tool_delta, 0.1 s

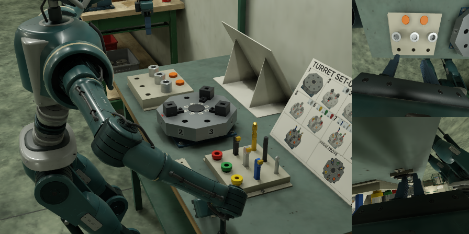R 48 779 930, -25 64 72, -94 0 -33, 14. L -134 516 1723, 0 100 0, 12 0 -99, 54. Base. Camera 798, -2 47 88, 100 4 0

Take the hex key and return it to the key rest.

R500500500500500500486 L500500500 B500500500
